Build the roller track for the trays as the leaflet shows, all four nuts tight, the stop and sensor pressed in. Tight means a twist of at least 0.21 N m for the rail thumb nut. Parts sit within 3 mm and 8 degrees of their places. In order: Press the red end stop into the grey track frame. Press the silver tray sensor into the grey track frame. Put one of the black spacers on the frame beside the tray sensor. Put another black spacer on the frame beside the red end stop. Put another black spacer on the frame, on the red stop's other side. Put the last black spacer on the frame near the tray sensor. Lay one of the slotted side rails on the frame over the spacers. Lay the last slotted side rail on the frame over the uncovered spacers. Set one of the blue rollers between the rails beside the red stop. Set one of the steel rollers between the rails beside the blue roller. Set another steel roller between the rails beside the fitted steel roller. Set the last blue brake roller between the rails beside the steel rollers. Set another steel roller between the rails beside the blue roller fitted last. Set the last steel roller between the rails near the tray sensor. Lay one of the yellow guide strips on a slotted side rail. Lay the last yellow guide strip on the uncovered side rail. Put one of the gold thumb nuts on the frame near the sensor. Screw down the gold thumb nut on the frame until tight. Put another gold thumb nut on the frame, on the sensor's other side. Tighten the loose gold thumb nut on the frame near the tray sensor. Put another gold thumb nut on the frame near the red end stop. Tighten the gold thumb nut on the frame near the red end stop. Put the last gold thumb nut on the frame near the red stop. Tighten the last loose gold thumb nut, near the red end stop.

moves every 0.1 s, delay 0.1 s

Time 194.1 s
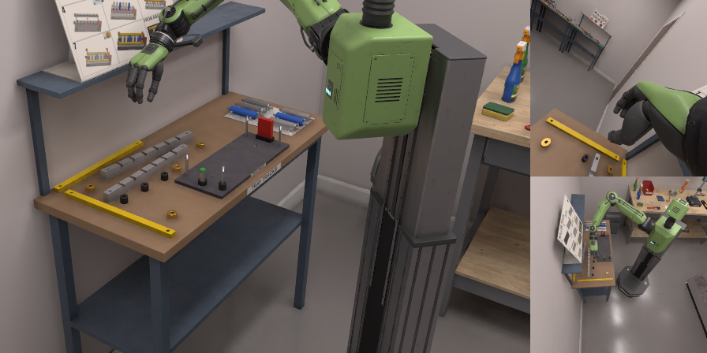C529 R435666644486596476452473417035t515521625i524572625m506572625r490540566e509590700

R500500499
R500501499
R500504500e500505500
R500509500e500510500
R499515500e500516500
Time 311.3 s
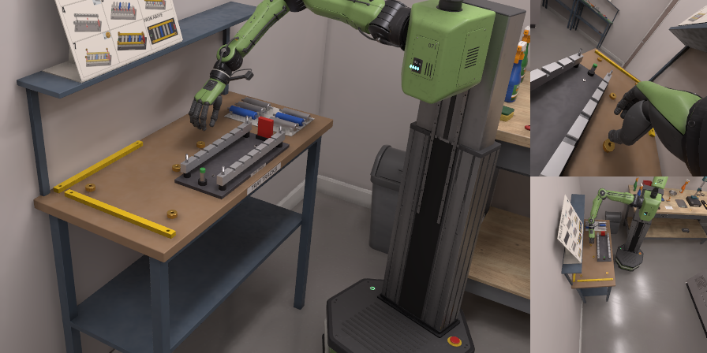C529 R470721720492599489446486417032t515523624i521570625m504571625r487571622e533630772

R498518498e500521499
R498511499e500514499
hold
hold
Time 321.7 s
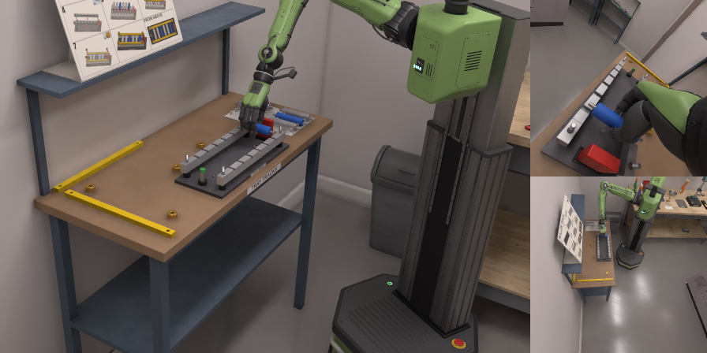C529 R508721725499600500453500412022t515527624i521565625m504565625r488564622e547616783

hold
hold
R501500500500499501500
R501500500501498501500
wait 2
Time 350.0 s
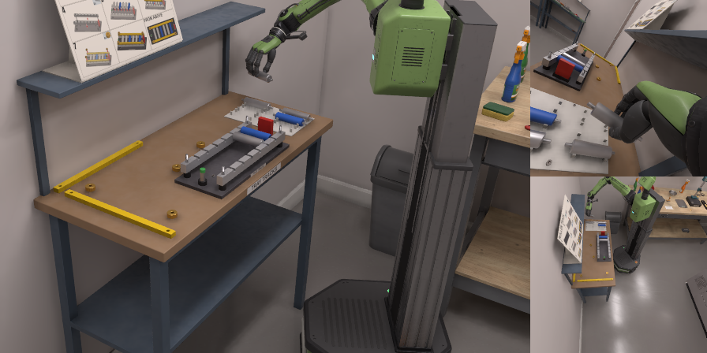C529 R509707809480596481431473433022t516528624i521565625m504565625r487564621e590625825

hold
hold
hold
hold
B496500501
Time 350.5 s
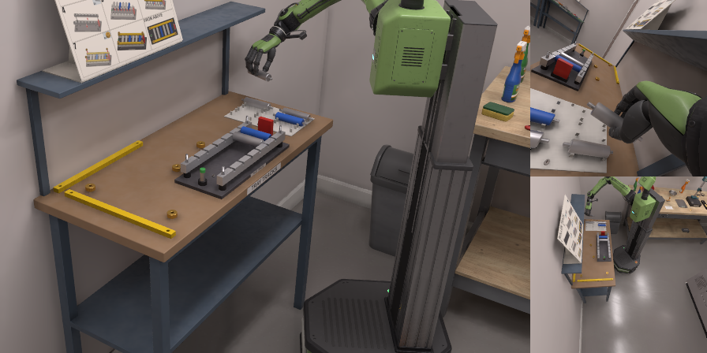C529 R509707808480596481431473433022t516528624i521565625m504565625r487564621e590625825

B486500504
B471500508
Rt499528489r501496499 B457499512
B447499514
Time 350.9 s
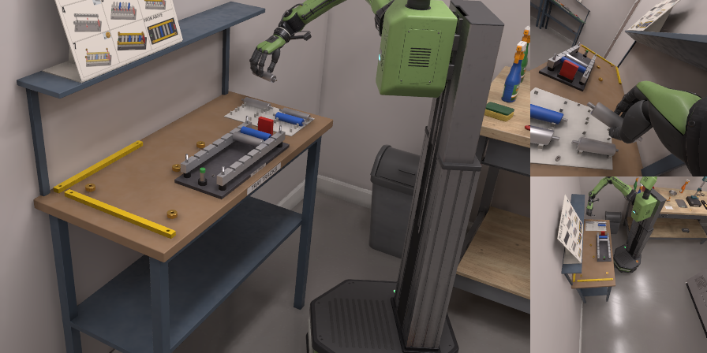C529 R518707807481596481432473432022t516528624i521565625m504565625r487564621e599625824

B443499514
B443499513
B447499513
B456499510
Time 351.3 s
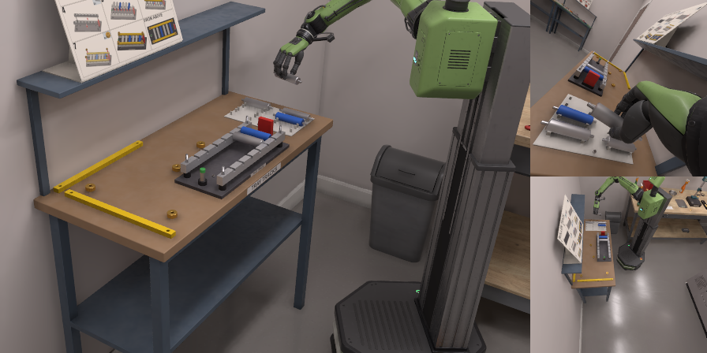C529 R538707802481596480434473430021t515528624i521565625m504565625r488564621e618625823

B469499507
B485500502
B496500503
B501500511
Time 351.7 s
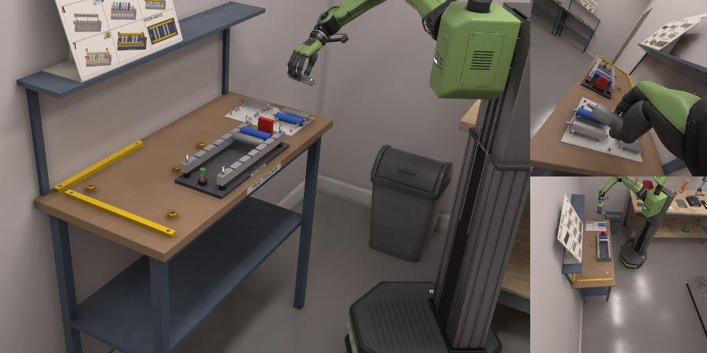C529 R545707800481596480436473429021t515528624i521565625m504565625r488564621e625625822

B501500525
B500500537
R501498498 B500500548
R500499498 B500500558
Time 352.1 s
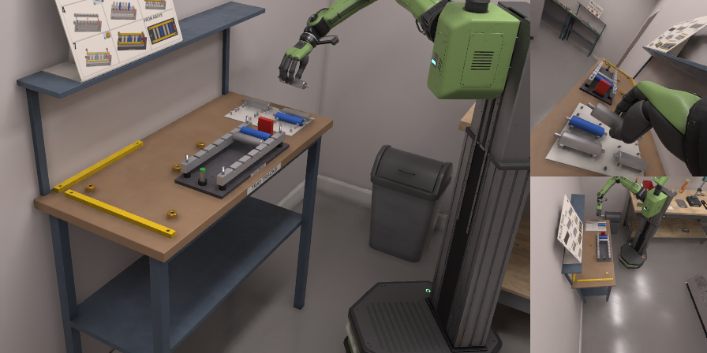C529 R535707788484596478443473422021t515528624i521565625m504565625r488564621e612625818

B500500566
B500500572
R500499499 B500500576
B500500578
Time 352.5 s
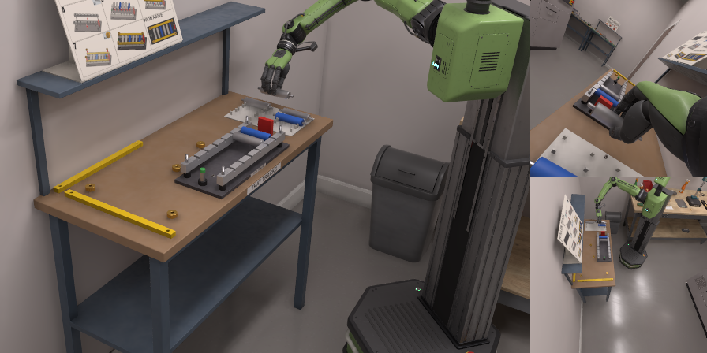C529 R519707758489596475461473412021t515528624i521565625m504565625r488564621e588625804

B500500578
B500500576
B500500574
B500500568
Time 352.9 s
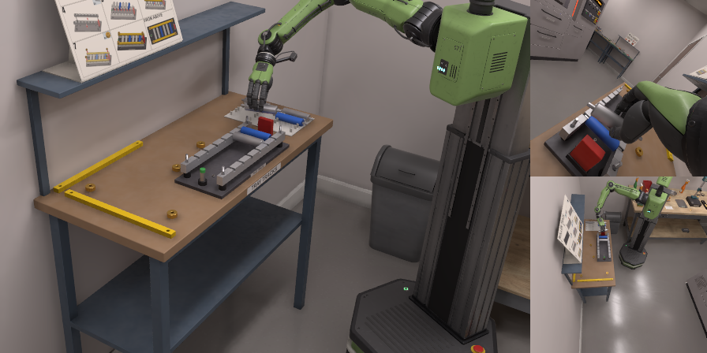C529 R509707724495596473482473406021t515528624i521565625m504565625r488564621e566625784

B500500560
B500500551
B500500541
B500500530
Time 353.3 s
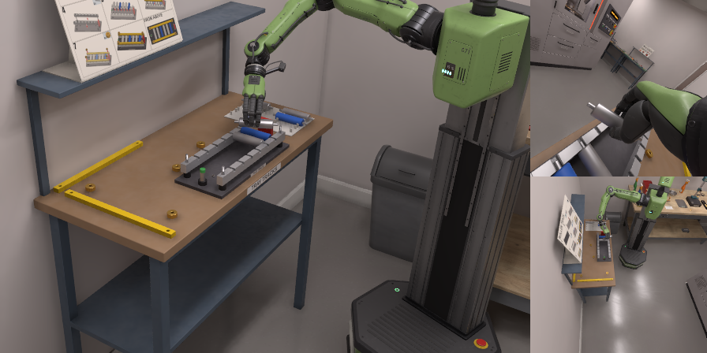C529 R507707699499596473497473404021t515528624i521565625m504565625r488564621e554625767

R500500501t500528490m501493498r501494498 B500500518
hold
R500500502
hold
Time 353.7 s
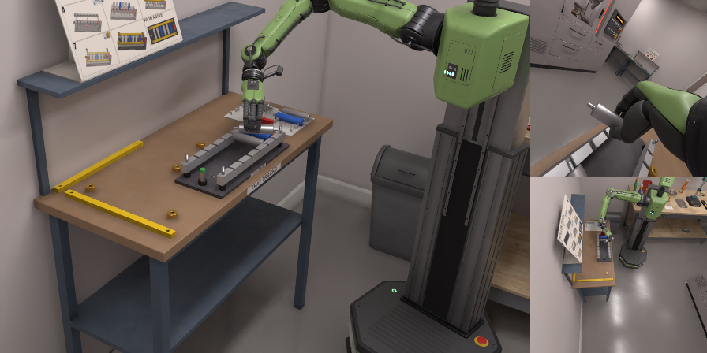C529 R507707694500596473500473404022t515528624i521565625m504565626r488564621e552625764

hold
R500499499
hold
hold
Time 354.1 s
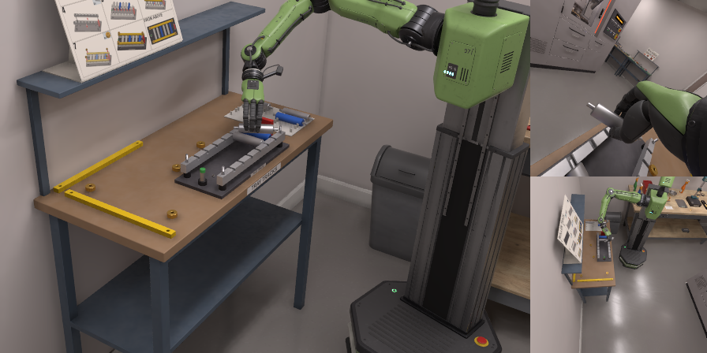C529 R507707694500596473500473404022t515528624i521565625m504565626r488564621e552625764

R496502502502504499500
R491505504504508498500
R487508506506512498500
R484509507507514498500
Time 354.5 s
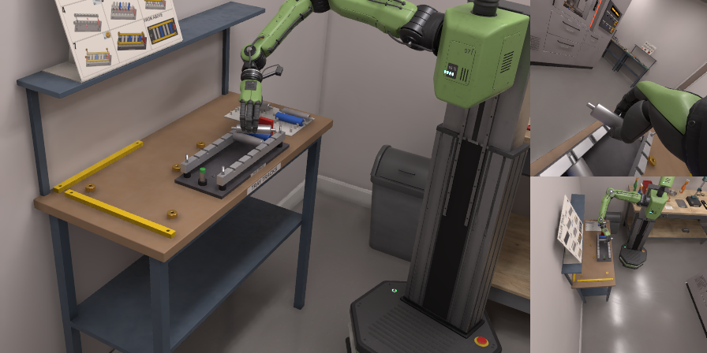C529 R504709696500597478489478403022t515528624i521565625m504565626r488564621e552624763

R484510509507515498500
R484511510507515498500
R486512510507514497500
R488513510507514497500
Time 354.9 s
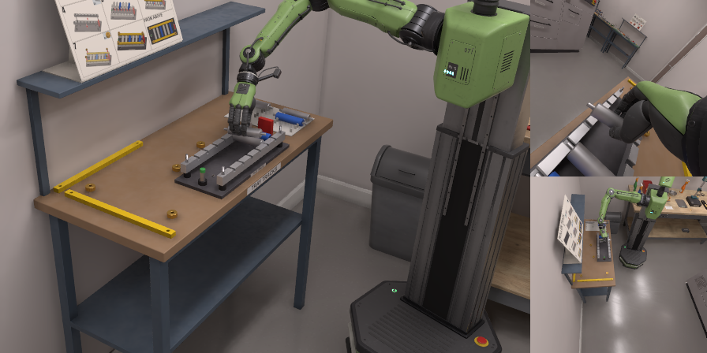C529 R498714701501599488467489406022t515528624i521565625m504565626r488564621e550623760

R491512508506512498500
R496511505505510499500
R499510503504506499500
R500507501504503500500
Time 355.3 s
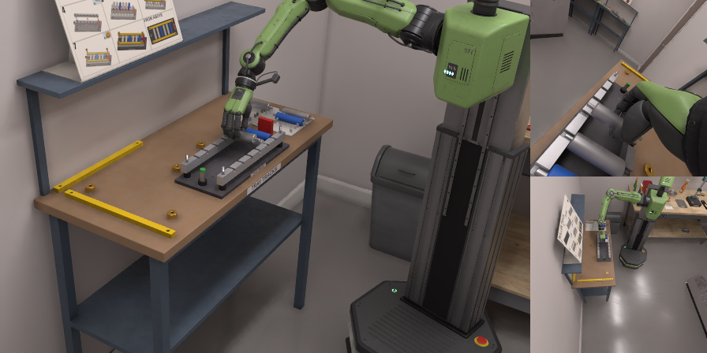C529 R496719704502600495454497412022t515528624i521565625m504565626r488564621e548622757

R500505500504502500500
R501503499503501501500
hold
R501500500501500500500
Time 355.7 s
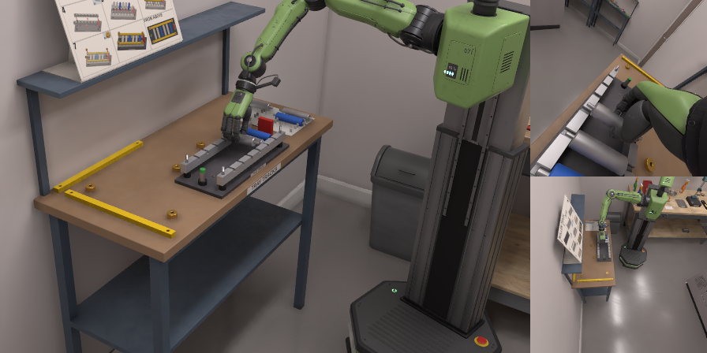C529 R496721705502600499452500412022t515528624i521565625m504565626r488564621e547621755

hold
hold
hold
R500501500502500500500
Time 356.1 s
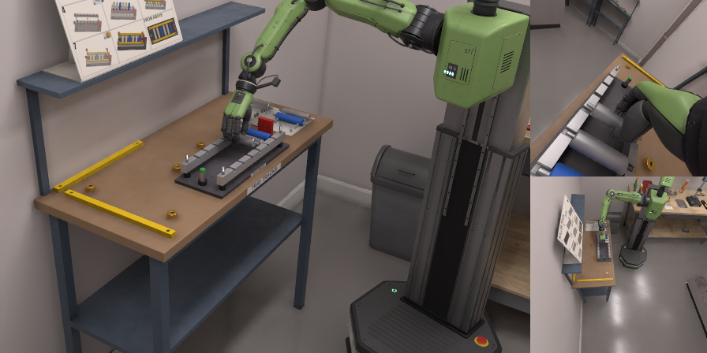C529 R496721705502600499452501412022t515528624i521565625m504565626r488564621e547621754

R500503500505500499500
R500505499506500499500
R500506498506500499500
R500506498505500498500
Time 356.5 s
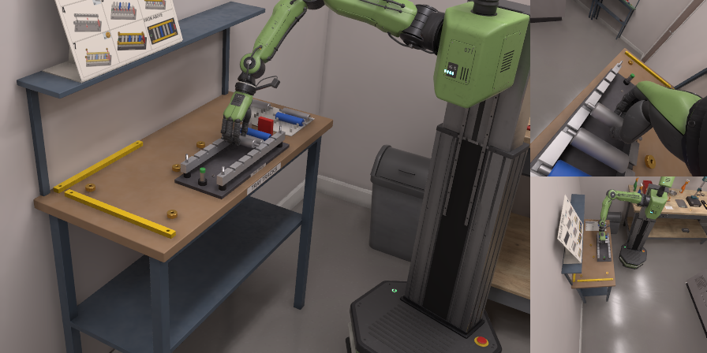C529 R496723705504600507452508413022t515528624i521565625m504565626r488564621e545619748

R499505499504501498500
R500504499503501499500
R500502499503500500500
hold
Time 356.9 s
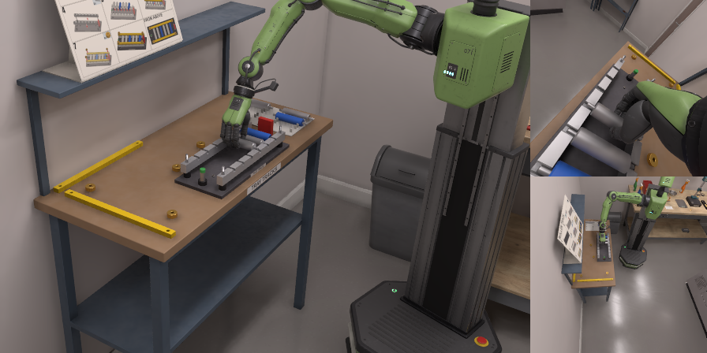C529 R496725705506599512452513413022t515528624i521565625m504565626r488564621e543619744

R500500500
hold
hold
Rt501528490r500494497
R501502499
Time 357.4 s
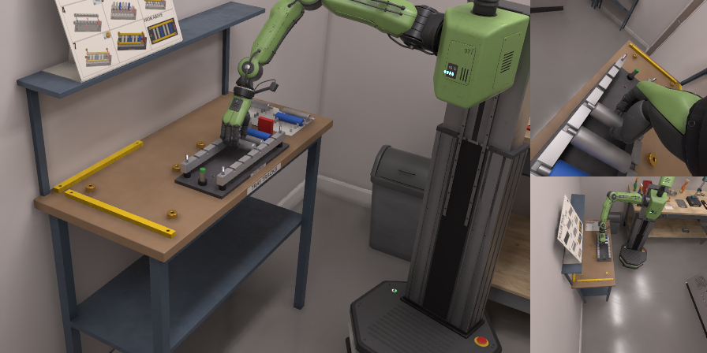C529 R496725705506599513452514413022t515528624i521565625m504565626r488564621e543619743

R501504499e500505501
R500504500r500495498e500505501
Re500503501
hold
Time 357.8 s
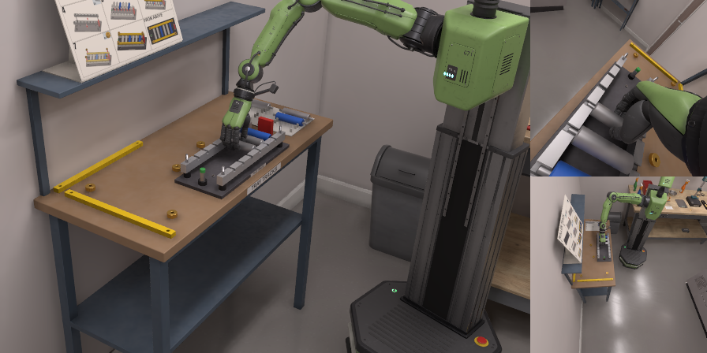C529 R496727705506599513452514413022t516528624i521565625m504565626r487564621e543620743

hold
Rt500515496i499492498m500496499r500498499
Rt500499500i500499500m500499500r501500500
Rt500499500i500501500m500502500r500501500
Rt500498500i500503500m500503500r500503500
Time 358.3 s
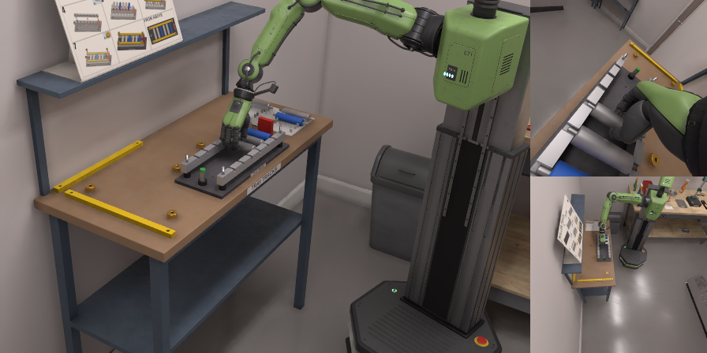C529 R496727705506599513452514413024t516526625i521566626m504566626r488565621e543620743

Rt500497500i500504500m500504500r500504500
Rt500496500i500505500m500504500r500505500
Rt500497500i500503500
Rt500499500r500502501
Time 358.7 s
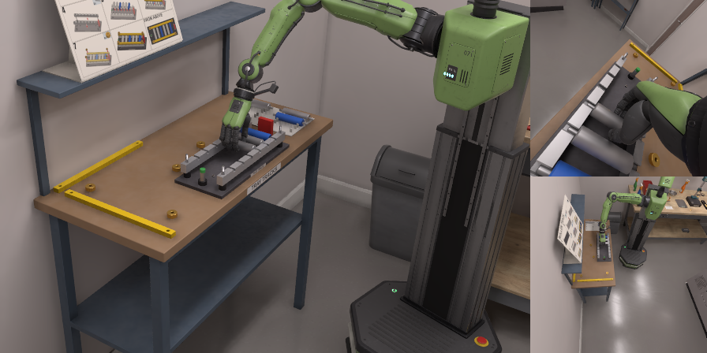C529 R496727705506599512452514413033t516523625i521571626m504570626r488570621e543620743

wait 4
R500499500
R500494500e500495500
R501487500e500488500
R501481500e500481501
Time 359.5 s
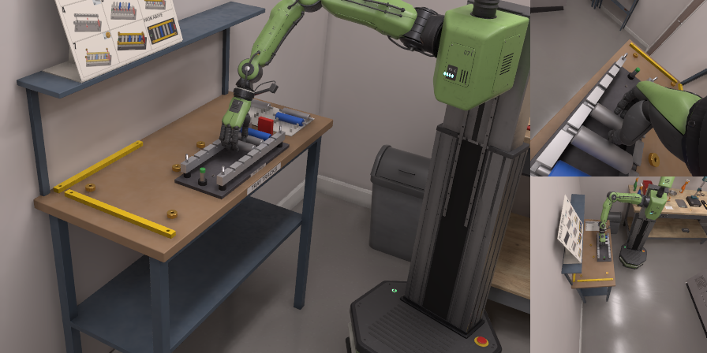C529 R495725705506599513452514413034t515522625i521571626m504571626r488571622e543618743

R501476500e501479502
R501471500e501477503
R501471500e501477503
R501474501e500478501
